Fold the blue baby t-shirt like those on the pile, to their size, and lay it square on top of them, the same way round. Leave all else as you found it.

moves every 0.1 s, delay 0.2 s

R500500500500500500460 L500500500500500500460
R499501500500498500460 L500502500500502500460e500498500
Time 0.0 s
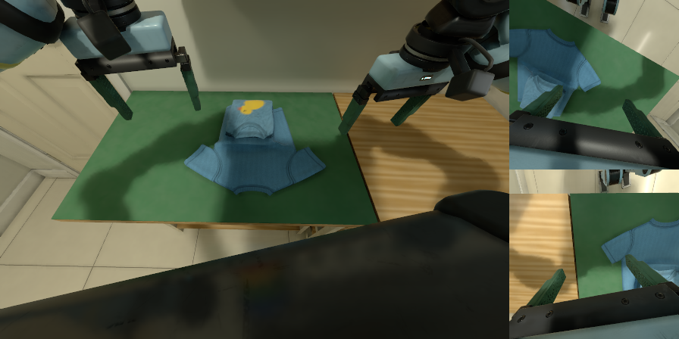C559 R562565314500600500402500480110e626544288 L461554312500600500402500479110e402532275

R496504500500495500460e500498501 L501505500500506500460e497494496
R494506500500494500460e500496501 L502507500500509500460e497491495
R494506499500493500465e499497501 L503508500500511500465e496490496
R494506499500492500500e498498502 L503509500500511500500e498491496
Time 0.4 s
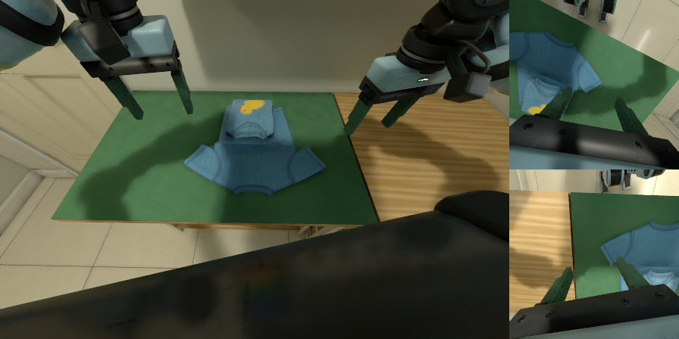C559 R561566314501600500403501475072e626544288 L461555312500600500401500485071e401531275

R493507499500491500500e498498502 L502509500500511500500e497491497
R492508499500491500500e498497502 L502510500500512500500e497492497
R492508499500490500500e498494502 L502511500500513500500e496493498
R492508499500490500500e500493501 L502512500500514500500e498497497
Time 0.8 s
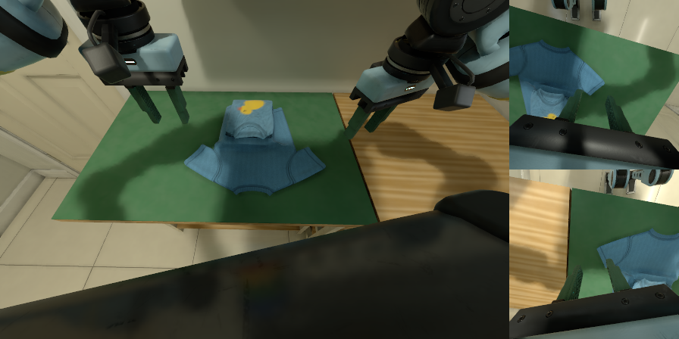C559 R558570313501600500407501463044e625543289 L463559312499600500400499503044e400527274

R492508498500490500500e499498502 L503512500500515500500e499503500
R492509498500489500500e497501503 L504512500500515499500e501507502
R491510498500488500500 L504514500500515500500
R490510498500489500500 L504514500500516500500
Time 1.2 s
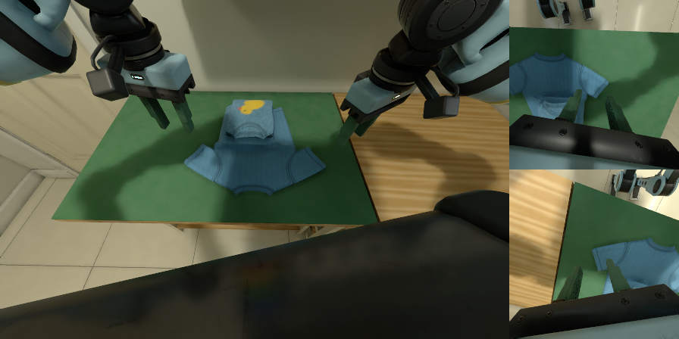C559 R554573313501600500414501449044e624541290 L464565312500600500403500524044e399526273

R491510498500489500500 L504513501500516500500
R491511499500488501500 L504513501500516500500
R490511499500488501500 L504514499500517500500
R490510499500488500500 L503514499500517500500
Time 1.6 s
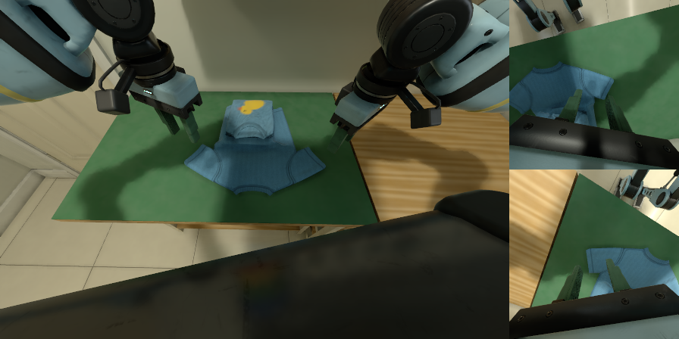C559 R550578312501600500424501435044e622542292 L466571313500600500412500547044e400530274

R491511499500487500500 L503515500500517500500
R491511499500487500500 L504514500500516500500
R491510499500488500500 L504514500500516500500
R490510500500488500500 L503515499500517500500e501505501
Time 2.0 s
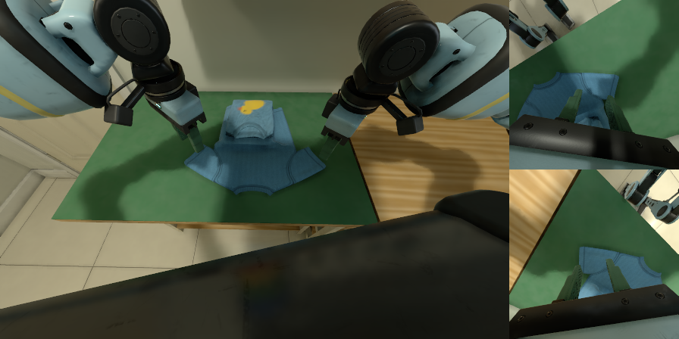C559 R546583311500600500438500421044e619545294 L467577312500600500427500568044e401534275

R490510500500488500500 L503515499500517500500
R491509499500488500500 L503514500500516500500
R491509499500489500500 L503513500500515500500
R491510498500489500500 L502513500500515500500
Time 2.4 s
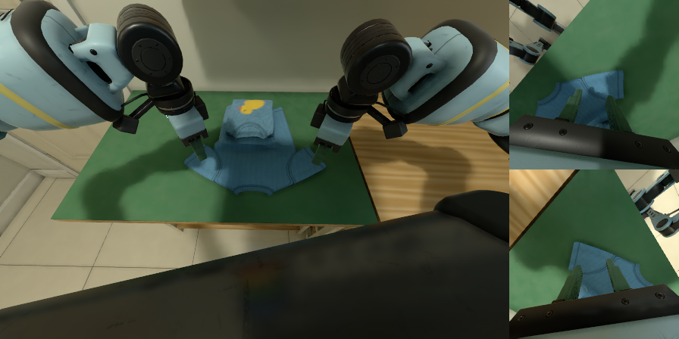C559 R542587311500600500454500411044e616547296 L469583312500600500447500585044e401536275

R491509498500489500500 L502513500500515500500
R492508499500489500500 L503512500500514500500
R493509499500490500500 L504511500500514500500
R493509499500491500500 L503510501500513500500
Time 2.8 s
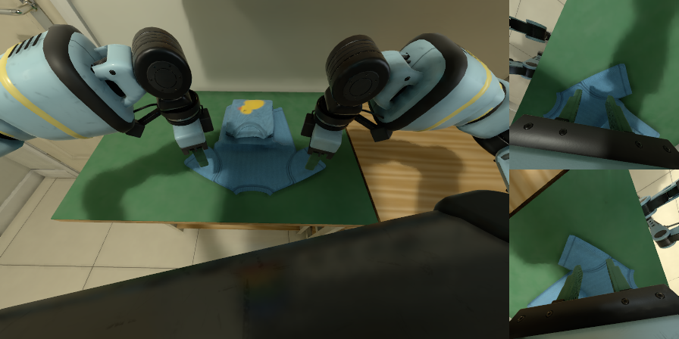C559 R538591310501600500470500405044e613550298 L470589312500600500468500595044e402540276

R492508500500491500500e495502503 L502510500500512500500
R492507500500491500500e495500503 L502509499500512500500
R493507499500492500500 L503509500500511500500
R494507499500493500500 L502509500500510500500
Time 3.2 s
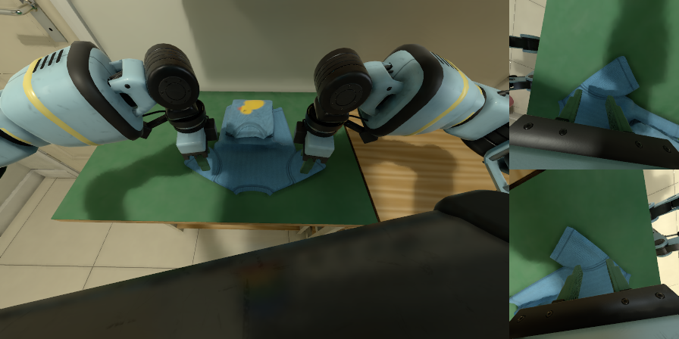C559 R534595310501600500484500401044e610552299 L471594312500600500487500599044e403543276

R495506500500493500500 L501508500500510500500
R496504500500495500500 L501505499500507500500
hold
hold
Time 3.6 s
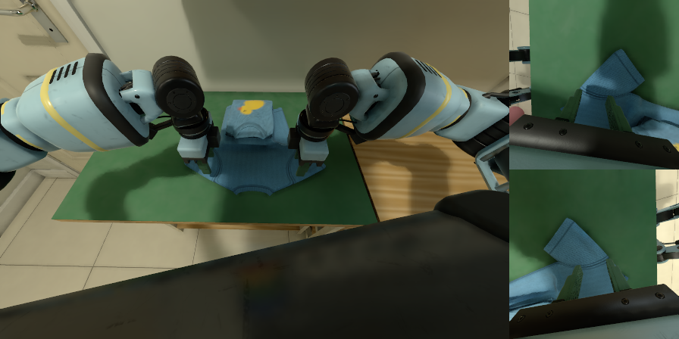C559 R532598310501600500495500400044e608553300 L472597312500600500503500600044e404545276

R500501500 L500501501
R500504501 L500504501
R500507501 L500508501500500499500
R500510500 L500510501
R501512499500500501500 L499511502
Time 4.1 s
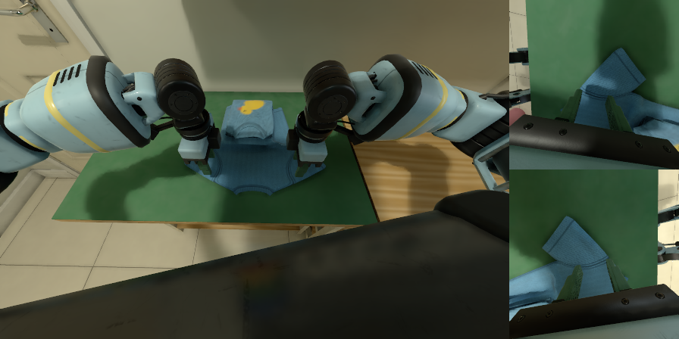C559 R532599310501600500496500400044e607554301 L472598312500600500504500600044e404545277

R501513499 L499512501e500501500
R500513500 L500512501501500500500e500501500
R500511501 L500510501e499505499
R499509500 L500508500
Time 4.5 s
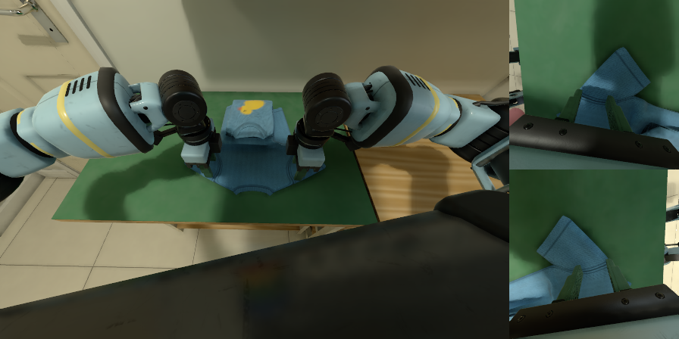C559 R532604310500600500496500400044e608556300 L472603312500600500504500600044e404547276

R500505500 L500505500
R500502500
hold
hold
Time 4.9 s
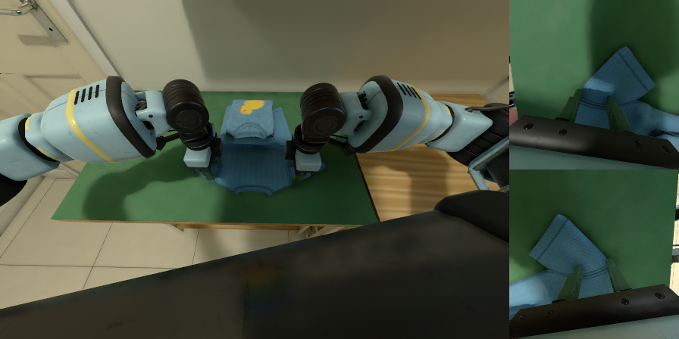C559 R532607310500600500496500400044e608558299 L472607313501600501504499600044e404549276

R500501501 L500501500
R500503501 L500503500
hold
R500501500 L500501500
hold
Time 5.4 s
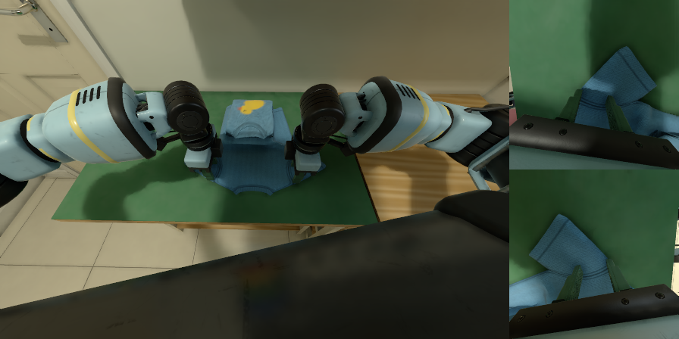C559 R532608311500600500495500400044e608558299 L472607313501600501504499600044e404549276

hold
R500502500 L500502500
R500503500 L499503500
R500503500
R500503500500500500500
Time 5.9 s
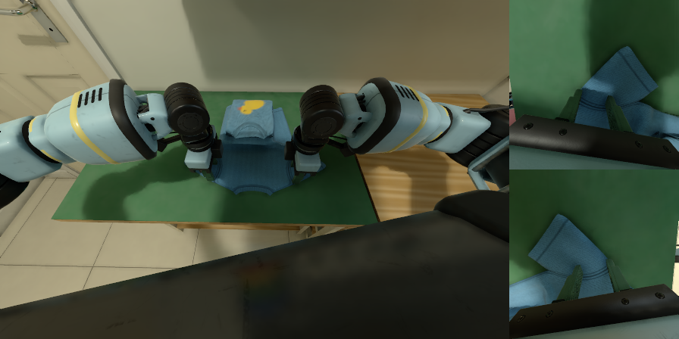C559 R532608311500600500496500400044e608558299 L472608313501600501504499600044e404550276

L500502500
hold
R500503501500500500490 L500501500499500500490
R500503502500500500490 L499501502499500500490
R500503504500500500490 L499501504500500500490
hold
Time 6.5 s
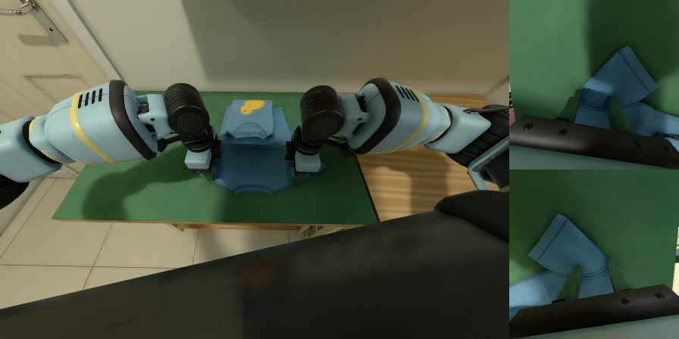C559 R532608311500600501496501400041e608558299 L472608313501600501504499600041e404550276

L500501502500500500497
hold
hold
hold
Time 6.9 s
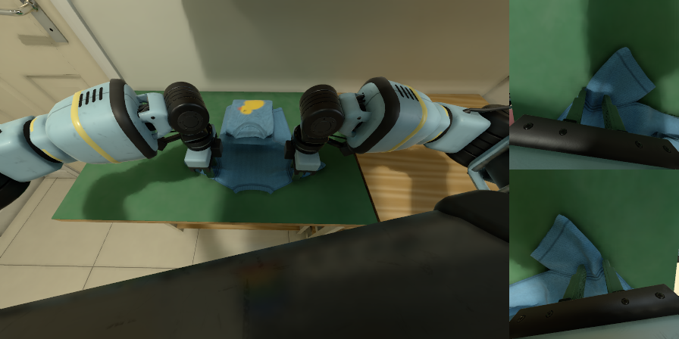C559 R532608312500600501496501400031e608558299 L472608314501600501504499600030e404550276

hold
R500502503499500500490 L500502503500500500490
R500502505499500500490 L500502505500500500490
R500503504500500500490 L500501503500500500497
R500502501500500500497
hold
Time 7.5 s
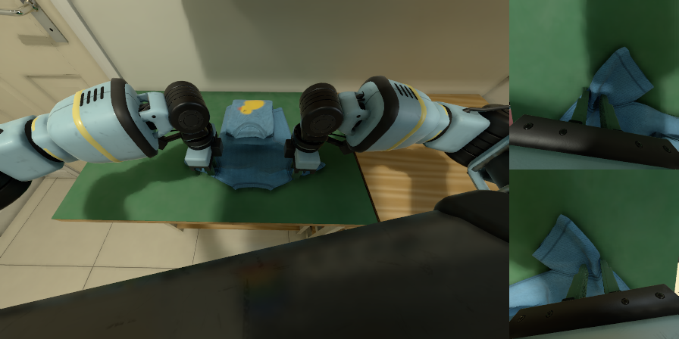C559 R532608313500600500496500400021e608558299 L472608314501600501504499600020e404550276

hold
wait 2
R500503502500500500491 L500502502500500500491
R500503504500500500491 L500502504500500500491
R500503503500500499495 L500502504500500500492
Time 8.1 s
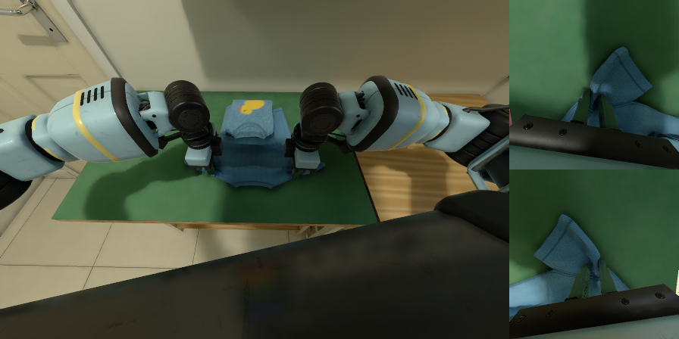C559 R532608313500600501496501400018e608558299 L472608315501600501504499600017e404550276

L500502502500500500495
hold
hold
hold
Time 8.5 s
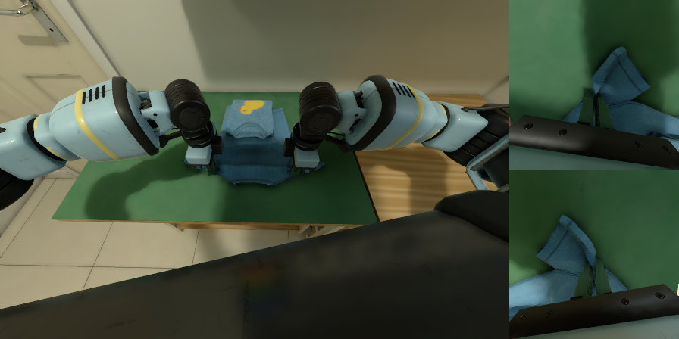C558 R532608314500600501496501400008e607558300 L472608316501600501504499600003e405550277

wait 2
R500501498 L501500498
R500500496 L501498496
R500498493 L501496494
R500496492 L500494493
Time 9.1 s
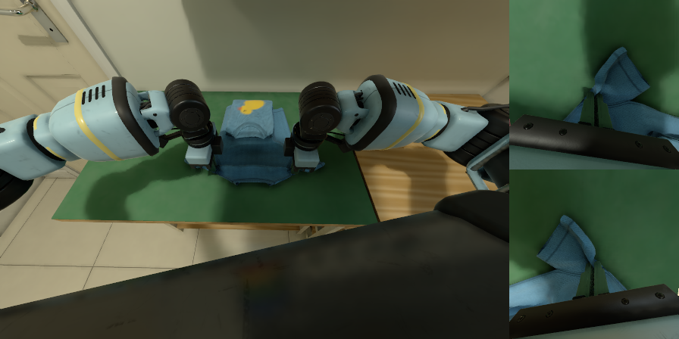C559 R532608313500600501496501400003e607558299 L472608315501600501504499600003e405550276

R500495492 L500494492
R500494492 L500494492
R500494492 L500494492
R500494492 L500495492
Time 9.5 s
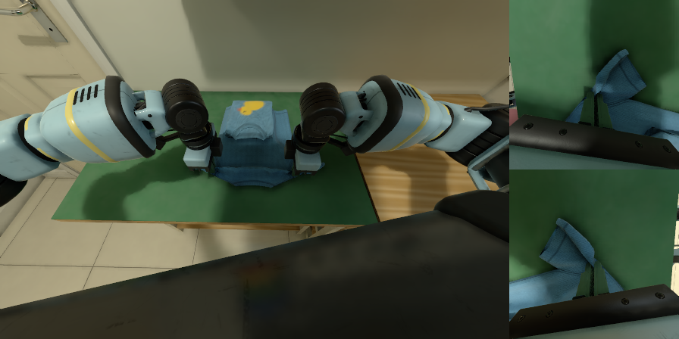C559 R532607310500600501496501400003e608558299 L472606312501600501504499600003e403549276

R500494493 L499496493
R500495495 L499497494
R500497497
hold
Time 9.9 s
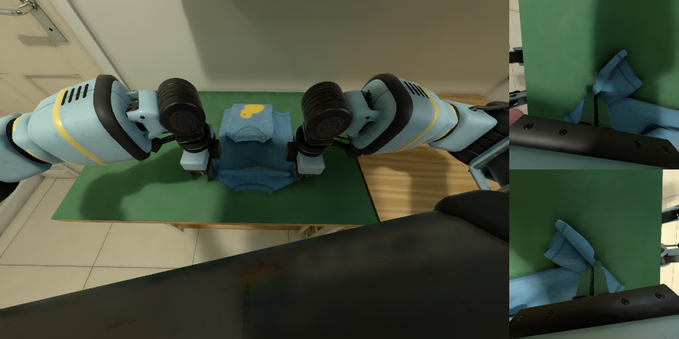C559 R532604307500600501496501400003e608557299 L472604309501600501504499600003e402548275

L500500500
hold
hold
R500500500500500500524
R500499500
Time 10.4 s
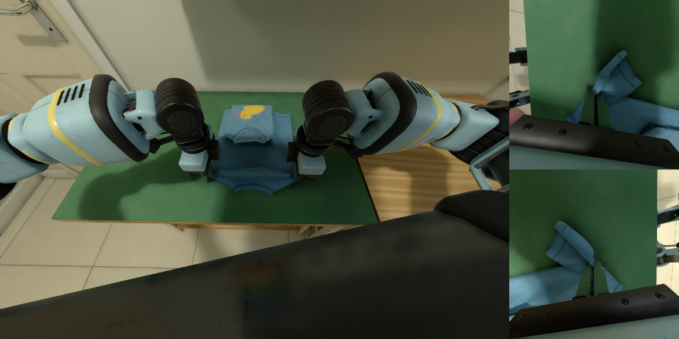C559 R532603306500600501496501400003e608557299 L472603308501600501504499600003e401548275

hold
hold
hold
hold
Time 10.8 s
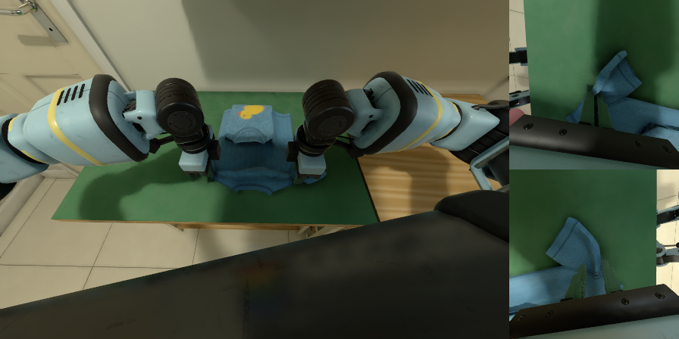C559 R532603306500600501496501400027e608557299 L472603308501600501504499600003e401548275

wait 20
R500496500500498500540 L500500500500500499500
R500492499500495500540
R500490500500494500540e500491502 L500500500499500498500
R500490500500494500540 L500500500499500498500
R500489501500493500530 L500500500500500498500
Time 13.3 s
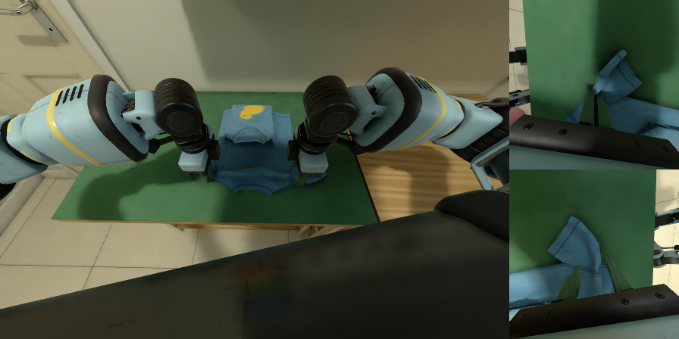C559 R532601306500600501500501400053e608556300 L472603308502600501504499600003e401548275

R500489500499492500500 L500500500500500497500
R501490501500492500500 L500499500500500497500
R500491501500491500500 L500499500500500497500
R498491501500488500500 L501500500500500497500
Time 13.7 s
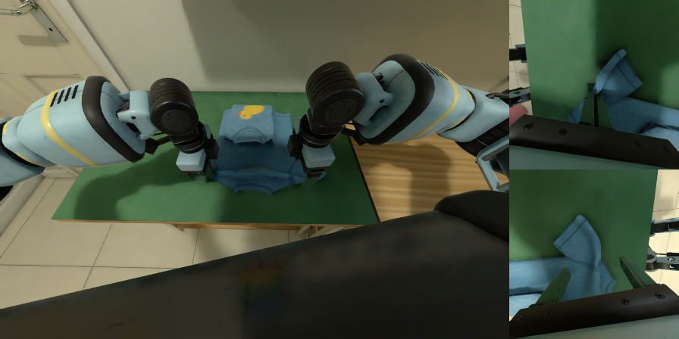C559 R532596306500600501511501401090e608552300 L472603308506600500504499600003e400549274

R495492503500485500500 L500501499500500497500
R492492505500483500500 L500501499500500497500
R488492506500483500500 L500500500500500497500
R485492509500483500500 L500500500500500497500
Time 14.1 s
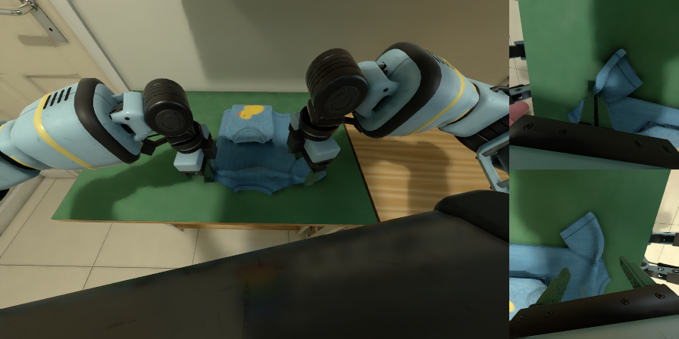C559 R530592307500600501531501405090e607551301 L472603308511599501504499600003e398550272

R482493512500482500500 L499500500500500496500
R480494513500482500500 L499500500500500496500
R478495512500482500500 L500500500499500496500
R478496512500482500500 L501500500499500497500
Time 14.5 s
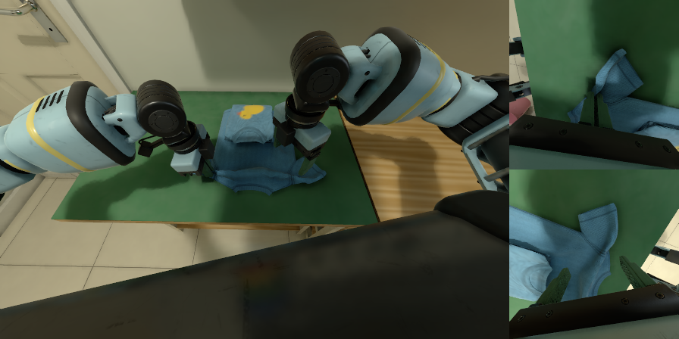C559 R523589311500600500556500417090e600549305 L472603308516599501504499600003e396551271

R480497511500483500500 L500500500500500497500
R482498510501483500500e483494505 L499500500500500497500e494499496
R483499509501483501500 L499500500500500496500
R485501507500485501500 L500500500500500496500
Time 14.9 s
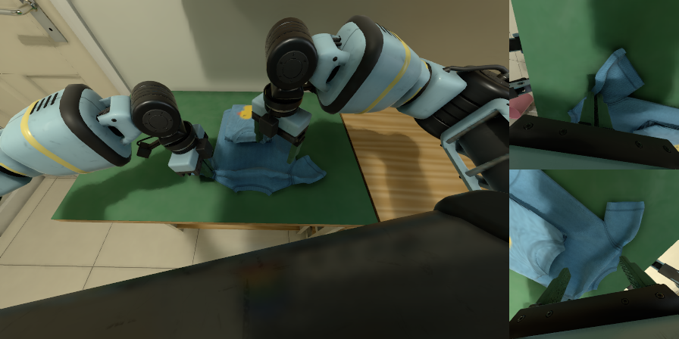C559 R514587316500600500576500435090e590548308 L472603308521598500504499600003e394552269

R486502505500486500500 L500500500500500497500
R487502505500486500500 L500500501500500497500
R488502505500487500500 L500500500500500497500
R488503505500488500500 L500500500500500497500
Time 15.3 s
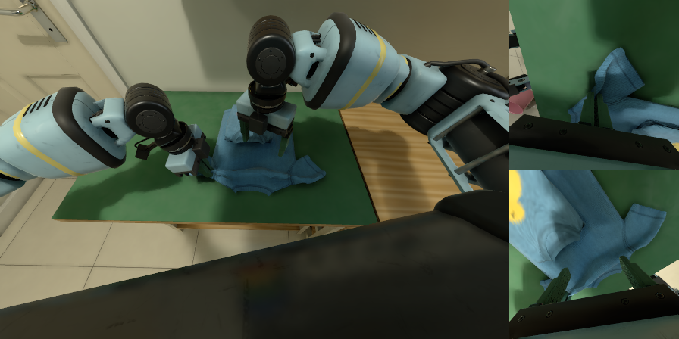C559 R507588319500600500589500455090e583547310 L472603308526597500504499600003e392553268

R489504504501488500500 L500500500500500497500
R489505503501488501500 L500500500500500497500
R490505503500489501500 L500500500500500497500
R491505502500490500500
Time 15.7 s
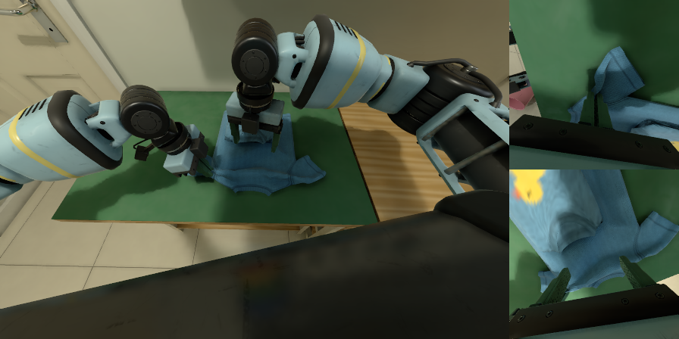C559 R502589321500600500596500473090e578547311 L472603308530595500504499600003e391554266

R491506502500490500500 L500500499499500498500
R492506502500491500500 L500500499499500498500
R493504503500493500500 L500500500500500498500
R496502502500495500500
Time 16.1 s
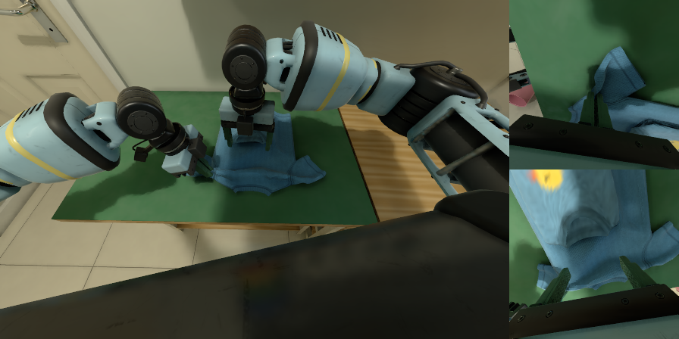C559 R498592322499600500599501488090e574548311 L472603308534594500504499600003e390555265

hold
hold
hold
hold
hold
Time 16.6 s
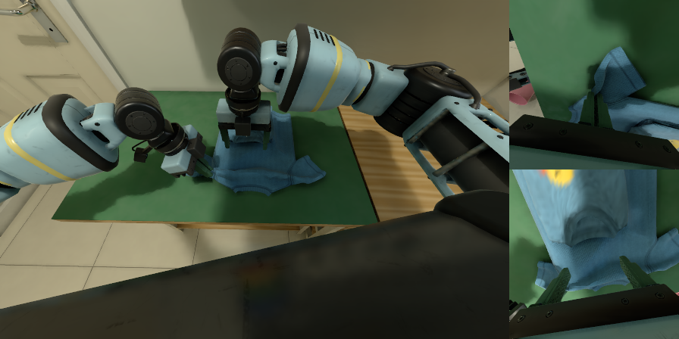C559 R497593323499600500600501494090e572549312 L472603308535594500504499600003e389556265

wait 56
R499504501
R498508501
R497511502
R498511503501500500500
R498511504
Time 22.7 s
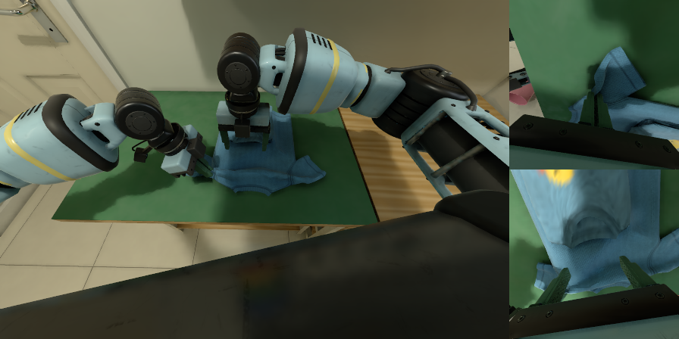C559 R496595323499600500600501494090e572550311 L472603308535594500504499600003e389555265

R498510504
R498509504
R499507506
R499505507
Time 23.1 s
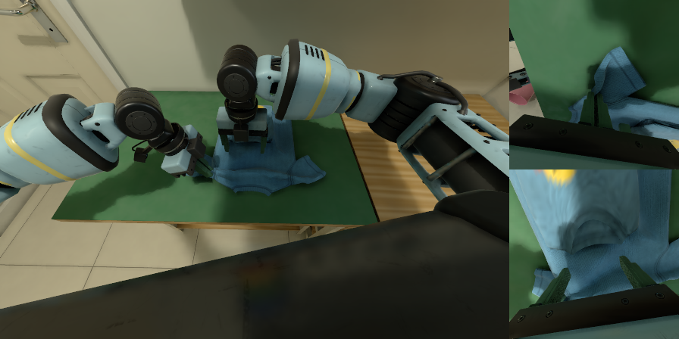C559 R495600325499600501600501494090e571552311 L472603308535594500504499600003e389555265

R500504507
R501502505
hold
R500500500500501500500
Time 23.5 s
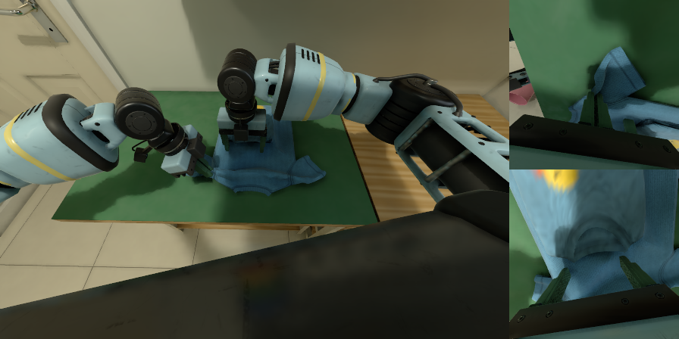C559 R495602328499600500600501494090e570553311 L472603308535594500504499600003e389555265

hold
hold
hold
R500500501 L499500498
R500500502 L499500496
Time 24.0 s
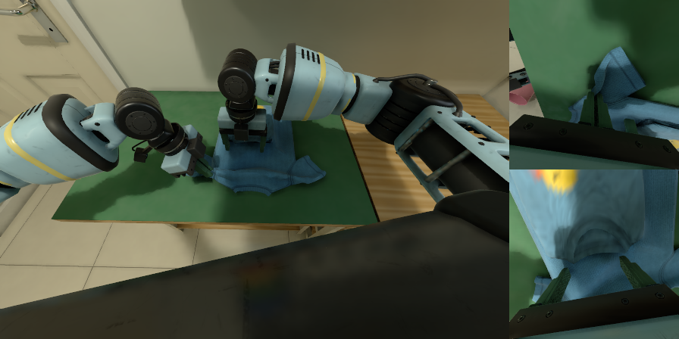C559 R495602328499600500600501493090e570553311 L472603308535594500504499600003e389555265

R500500503 L500501495
R500499504e500495501 L500501495
R500499505 L499501495
R501500505 L498500495
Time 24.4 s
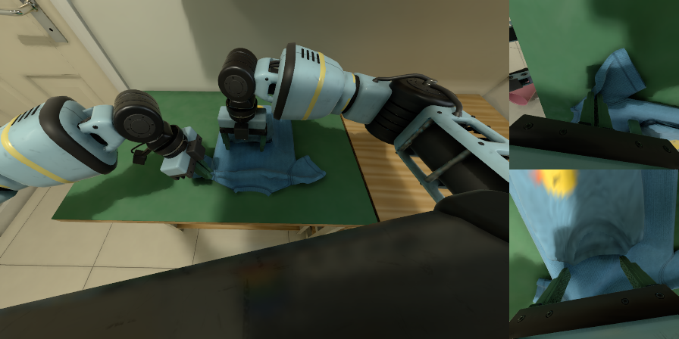C559 R495602329499600500600501493090e570553311 L472603306535594500504499600003e389556264

R501500504 L498500494
R501500504 L499501494
R500500504 L500501494
R500501504 L500500494
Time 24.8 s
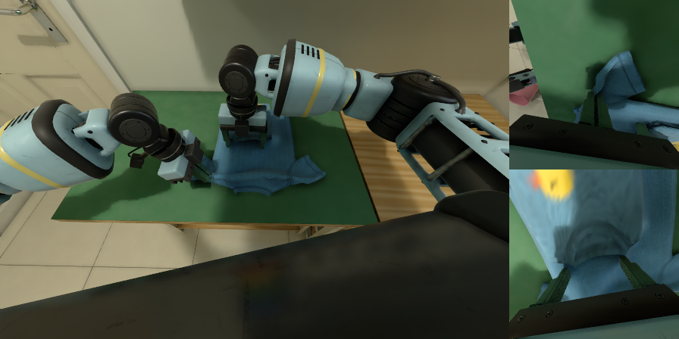C559 R495601331499600500600501493090e570552311 L471603304535594500504499600003e387556263

R500501504 L499500495
R500501504 L499500495
R500501503 L500500495
R500501502 L500500496
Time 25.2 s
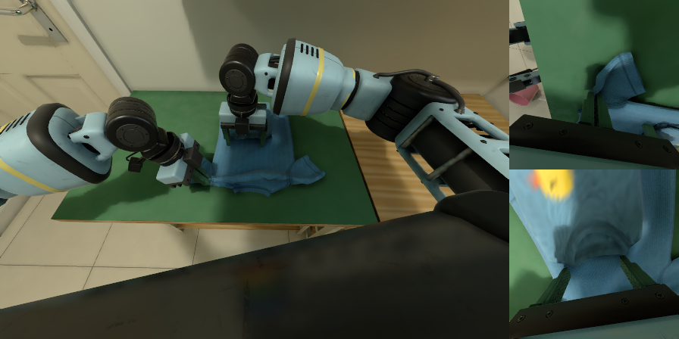C559 R495602333499600500600501493090e570552311 L471604302535594500503499600003e386556262

hold
hold
hold
hold
